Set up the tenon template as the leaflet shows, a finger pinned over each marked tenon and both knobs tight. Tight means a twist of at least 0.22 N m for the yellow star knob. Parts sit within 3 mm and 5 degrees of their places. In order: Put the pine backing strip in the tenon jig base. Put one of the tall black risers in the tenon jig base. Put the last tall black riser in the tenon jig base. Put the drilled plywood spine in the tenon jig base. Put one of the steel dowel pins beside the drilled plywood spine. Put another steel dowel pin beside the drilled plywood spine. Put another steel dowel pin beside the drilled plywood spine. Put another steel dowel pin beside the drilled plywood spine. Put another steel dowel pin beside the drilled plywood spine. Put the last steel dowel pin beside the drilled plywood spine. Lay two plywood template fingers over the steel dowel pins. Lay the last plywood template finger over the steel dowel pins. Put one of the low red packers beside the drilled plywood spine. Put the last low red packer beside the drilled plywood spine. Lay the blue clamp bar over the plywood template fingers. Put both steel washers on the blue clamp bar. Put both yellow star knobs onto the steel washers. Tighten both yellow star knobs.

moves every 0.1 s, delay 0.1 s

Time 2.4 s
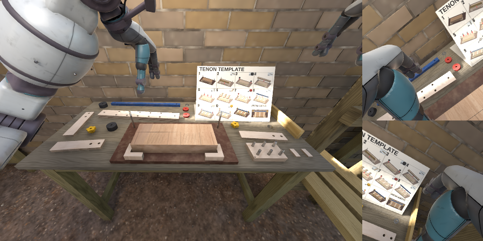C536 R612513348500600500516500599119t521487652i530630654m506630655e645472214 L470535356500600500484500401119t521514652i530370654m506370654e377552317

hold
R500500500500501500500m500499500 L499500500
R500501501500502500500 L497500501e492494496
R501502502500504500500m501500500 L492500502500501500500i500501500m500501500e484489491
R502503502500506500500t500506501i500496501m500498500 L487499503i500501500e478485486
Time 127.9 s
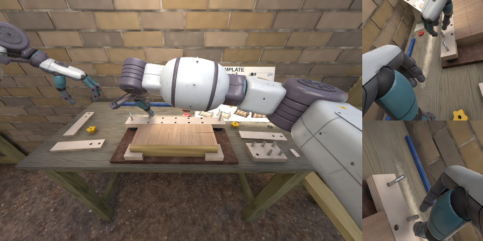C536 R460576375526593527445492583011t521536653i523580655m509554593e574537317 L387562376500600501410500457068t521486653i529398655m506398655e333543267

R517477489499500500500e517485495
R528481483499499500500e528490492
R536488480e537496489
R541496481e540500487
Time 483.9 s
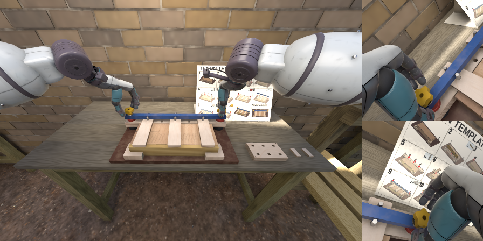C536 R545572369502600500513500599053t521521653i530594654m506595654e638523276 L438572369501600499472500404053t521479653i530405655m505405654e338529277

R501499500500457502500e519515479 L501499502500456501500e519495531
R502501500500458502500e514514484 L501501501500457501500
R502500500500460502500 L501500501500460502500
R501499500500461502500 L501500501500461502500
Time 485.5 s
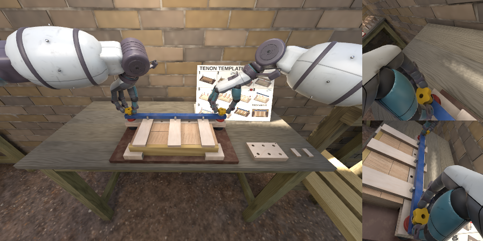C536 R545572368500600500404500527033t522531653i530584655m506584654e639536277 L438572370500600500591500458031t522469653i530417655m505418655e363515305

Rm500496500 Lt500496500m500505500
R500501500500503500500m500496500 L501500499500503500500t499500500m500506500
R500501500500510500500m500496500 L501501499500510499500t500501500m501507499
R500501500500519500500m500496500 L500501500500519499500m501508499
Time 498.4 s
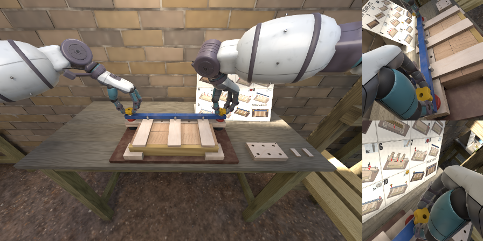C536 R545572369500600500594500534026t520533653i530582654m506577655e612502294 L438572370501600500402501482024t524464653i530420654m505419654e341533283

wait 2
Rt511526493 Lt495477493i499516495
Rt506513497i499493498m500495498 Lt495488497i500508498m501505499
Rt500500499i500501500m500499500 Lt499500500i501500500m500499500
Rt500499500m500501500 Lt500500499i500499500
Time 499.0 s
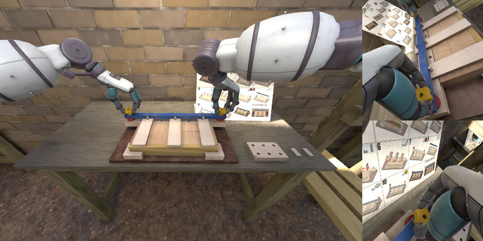C536 R545572369500600500594500533027t520532653i530582654m506578655e611502294 L438572369501600500402501483025t524465653i530419654m505419654e341533283

Ri500501500 Lt499500500
Rt501500500i500501500m500501500 Lt499500500i499499500m500499500
Rt502500500i500502500m500502500 Lt498501500i500499500m500498500
Rt502496500i500506500m500506500 Lt498505500i500495500m500494500
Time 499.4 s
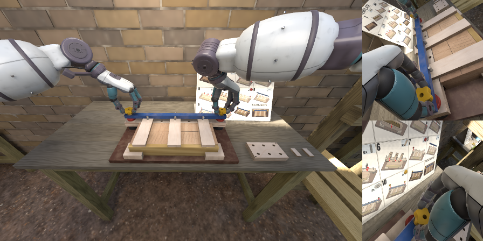C536 R545572369500600500595500532031t519530653i531584654m506580655e611502294 L438572370501600500401501484029t525467653i530417655m504418654e342533283

Rt503492500i499510500m500514499 Lt496510500i500490500m501489500
Rt502488500i499512500m500515499 Lt496514500i500489500m502486500
Rt501492500 Li500491500m501490500
Rt500496500i500503500 Lt499505500m500496500
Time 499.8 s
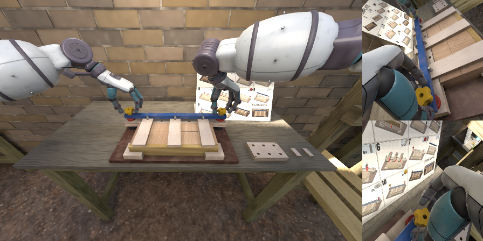C536 R545572369500600500595500532056t522520653i530596654m506595654e611502294 L438572369501600500401501484054t521480653i530406655m506404654e342533283

hold
Rt500501500i500499500
hold
R500499500 L500499500
R499496500 L500497500
R499489500 L500492500
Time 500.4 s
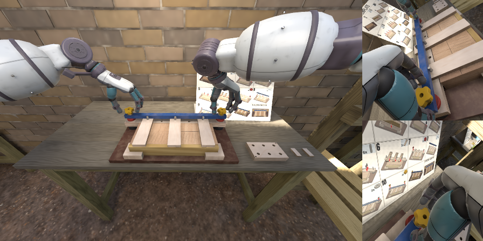C536 R545571369500600499595500532056t522520653i530596654m506596654e611502294 L438571369501600500401501484056t521481653i530404655m505404654e342532283

R500483501t500499500 L500487500t500499500i500501500m500501500
R501477499500498500500t500495500i500504500m500504500 L500482499500499501500t500503500i500497500m500497500
R503473497500495500500t500499500i500502500m500503500e506485490 L500477499500498501500t500499500i500501500m501500500e501490501
R504473493500490500500t500497500i500503500m500503500 L499475497500495500500t500503500i500497500m500497500e498490496
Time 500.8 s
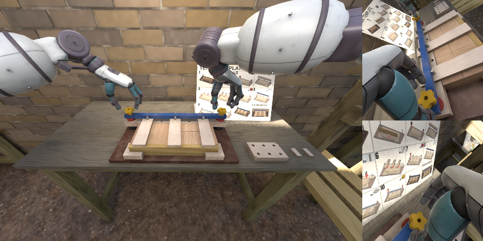C536 R546563368500600499594500535061t522517653i530599654m506599654e612498292 L438565369500600500402500483059t521481653i530403655m506402654e342531283

R505477489500485500500t500499500i500501500m500500501 L497476493500491500500t500500499i499500500m500499500e494492490
R505485486500483500500t500496500i500504500m500503500 L494483489500488500500t500504500i500496500m500497500
R505487487501483500500t500499500i500501500m500501500 L493486489500487500500t500501500i500499500m500499500
R506490488500483500500t500497500i500503500m500503500 L492489490500486500500t500503500i500497500m500497500
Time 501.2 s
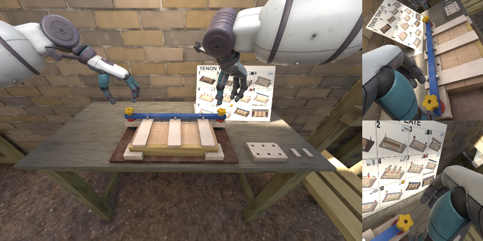C536 R547556364501600500583500555066t521515653i530601654m506601654e620495285 L435557366500600500405500468063t521484653i530401655m506400654e339529278

R507490488500482500500t500500501i500499500m500501500 L494489490500486500500t501500500i499500500m500499500
R507490487500482501500t500496500i500503500m500503500e524500477 L494489489500487500500t500503500i500497500m500497500
R508490485500483501500t500499500i500500501m500501500e524500475 L493489488500487500500t500501500i500499500m500499500
R508490484500483501500t500497500i500504500m500503500e524502475 L492489486500487500500t500504500i500496500m500497500
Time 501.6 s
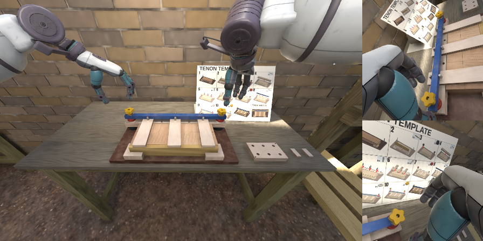C536 R550552358500600500567499574070t521513653i530603655m506603654e629495275 L433553362500600500414500450067t521485653i530399655m506398654e335529271

R509492484499483500500t500499500i500501500m500501500e524506475 L491490485500487500500t500501500i500499500m500499500
R510490485500483500500t500497500i500504499m500503500e525511475 L490490484500486500500t500503500i500497500m500497500
R511492484500483501500t500499500i500500499m500501500e526521477 L489492484500486500500t500501500i501500500m500499500
R511491484500482501500t500496500i500503500m500503500e526521476 L489491484500487500500t500504500i500497500m500497500
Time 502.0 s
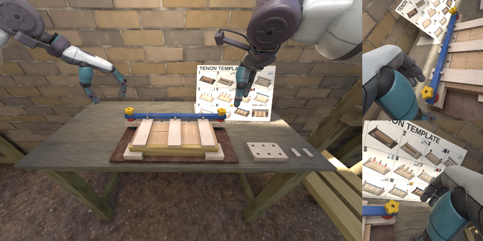C536 R554548352501600500546499589074t521511653i530606654m506606654e639499265 L429548355500600500425500434071t521488653i530396655m506396654e332529263

R512492483499482501500t500498500i500500501m500501500 L489492482500487500500t500501500i500500499m500499500
R512493482499483500500t500497500i500503500m500503500 L488493481500487500500t500503500i500496500m500497500
R513493482500483500500t500499500i500501500m500501500 L488492481500487500500t500501500i500499500m500500501
R512495482500483501500t500497500i500504500m500504500 L488493482499487500500t500503500i500496500m500497500
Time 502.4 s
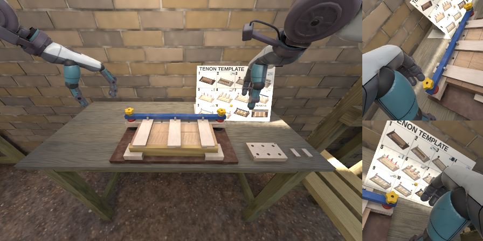C536 R559545344501600500522500597079t521508653i530607654m505608654e649506254 L424546348500600501439501421076t521490653i530394655m506393655e328531255

R513496483500484501500t500498500i500501500m500501500 L489495483499488500500t500502500i499500500m500499500
R512497484499486501500t500497500i500503500m500503500 L489497484500489500500t500503500i500497500m500497500
R511498487499488500500i500501500m501500500 L489497485500491501500i500500501m501500500
R509499489500490500500t500497500i500504500m500504500 L490498488500492501500t500503500i500497500m500497500
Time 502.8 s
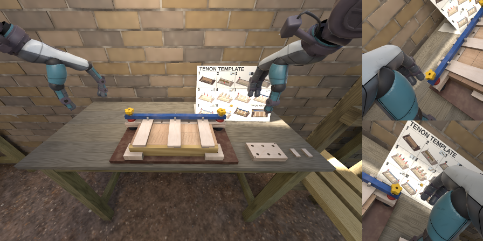C536 R564544338500600500501500600084t521505653i530610655m506610654e655511243 L419544341500600501453501412081t521493653i530391655m506391655e326533248

R507500492500492500500t500494500i500506500m500507500 L493499490499494500500t500506500i500494500m500494500
R505500495499494501500t500491500i500509500m500510500 L495499493499496500500t500509500i500491500m500491500
R503500497t500489500i500509500m500510500 L497499495500497500500t500511500i500489500m500489500
R502500499500498500500t500490499i500507500m500511500 L498500498t500511500i500489500m500489500
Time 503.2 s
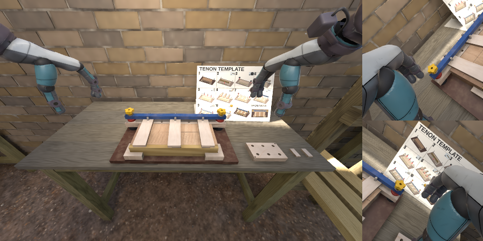C536 R566544335500600500493500600103t521496653i530620655m506620654e657514239 L417544338500600500459500409099t521502653i530382655m506383655e325534245

R501500499500499500500t500490498i500509499m500510500 Lt500510499i500493500m500489500
Rt500494499 Lt501508498i500495499m500491499
Li500496499m500495500
Ri500502500 Li500496499
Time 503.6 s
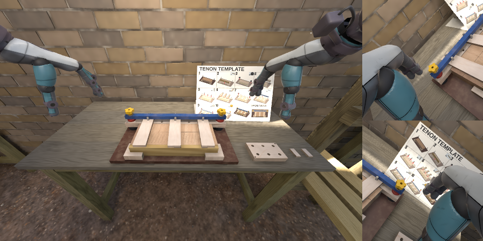C536 R566544335500600500492500600119t521486652i530629654m506630654e657514238 L416544337500600500460501409119t522513652i530373654m506371654e325534245

Lt500501500m500499500
hold
hold
hold
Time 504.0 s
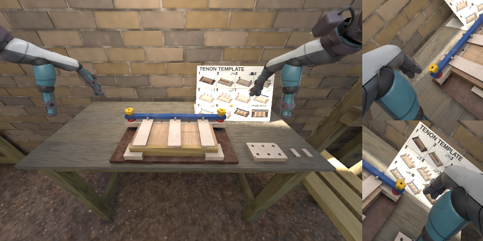C536 R566544335500600500492500600119t521487652i530628654m506630654e658514238 L416544337500600500460501409119t521514652i530371654m506370654e325534245

hold
hold
hold
hold
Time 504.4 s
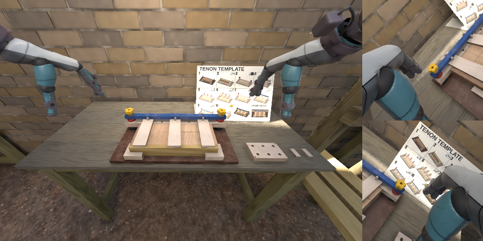C536 R566544335500600500492500600119t521487652i530628654m506630654e658514238 L416544337500600500460500409119t521514652i530371654m506370654e325534245

hold
hold
hold
hold
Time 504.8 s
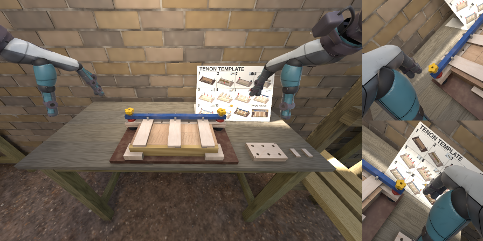C536 R566544335500600500492500600119t521487652i530628654m506630654e658514238 L416544337500600500460501409119t521514652i530371654m506370654e325534245

done
